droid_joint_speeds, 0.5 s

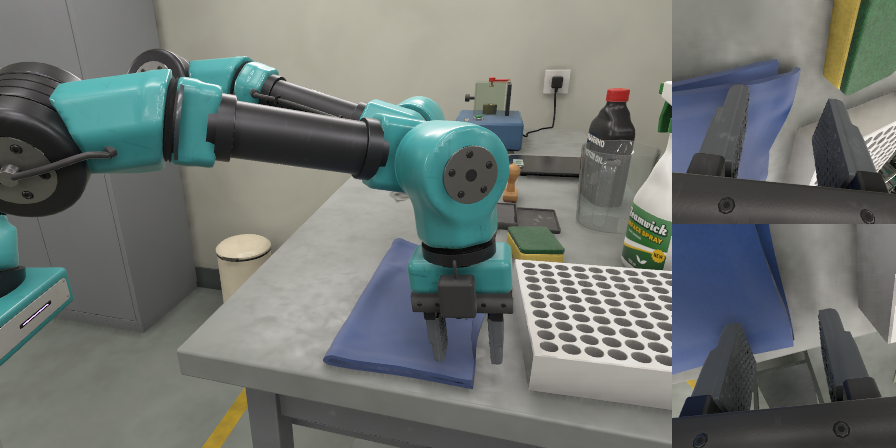R joints -10 68 39 -25 70 -58, 868 -171 940, 14 -5 -99, 95 -26 15, 46. L joints -12 68 42 -22 44 -87, 929 103 949, 50 -14 -86, 82 -24 52, 46. Camera 767 -595 1243, -7 93 -37, 100 6 -3

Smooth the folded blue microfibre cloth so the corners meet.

[-0.03, -0.33, 0.34, 0.04, 0.06, 0.02, 0.17, -0.01, -0.12, -0.18, 0.09, 0.51, -0.13, 0.17]
